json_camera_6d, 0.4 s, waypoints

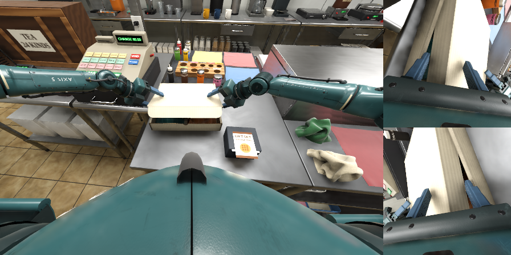R 111 -125 592, -57 10 82, 70 58 41, 70. L -166 -129 593, 59 13 79, 72 -54 -45, 70. Base. Head 0 52. Camera 496, 0 -62 -79
{"right": {"position": [0.111, -0.125, 0.592], "rotation": [0.438, -0.806, 0.398, 0.698, 0.584, 0.414], "gripper": 0.070}, "left": {"position": [-0.166, -0.129, 0.593], "rotation": [-0.368, -0.835, 0.410, 0.716, -0.535, -0.448], "gripper": 0.070}, "base": [0.000, 0.000, 0.000], "head": [0.001, 0.908]}

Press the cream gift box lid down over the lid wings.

{"right": {"position": [0.131, -0.125, 0.592], "rotation": [0.436, -0.809, 0.395, 0.704, 0.580, 0.410], "gripper": 0.066}, "left": {"position": [-0.187, -0.129, 0.593], "rotation": [-0.367, -0.835, 0.409, 0.718, -0.534, -0.447], "gripper": 0.054}, "base": [0.000, 0.000, 0.000], "head": [-0.002, 0.906]}
